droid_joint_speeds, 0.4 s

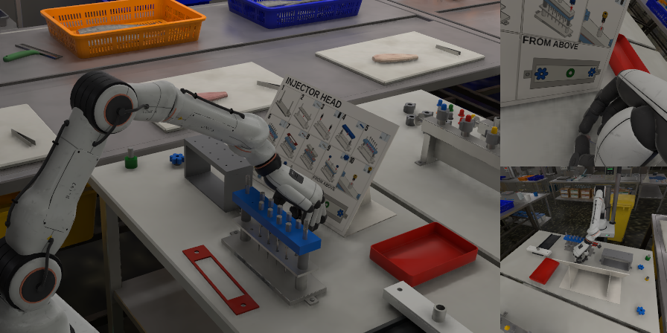R joints 1 27 93 -57 51 68, 727 -106 850, 0 0 -100, 58 -82 0, 0, tips 25 51 154, 27 76 157, 9 61 96, -14 57 86, -30 57 77. Torso joints 401. Base. Camera -425 -1088 1811, 62 63 -46, 72 -69 4

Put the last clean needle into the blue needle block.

[0.00, -0.03, -0.01, 0.02, 0.04, -0.05, 1.00, 0.000, 0.000, 0.000, 0.000, 0.000, 0.000, 0.000, 0.004, -0.010, -0.002, 0.004, -0.007, -0.002, 0.004, -0.007, 0.000, 0.000, 0.000, 0.000]
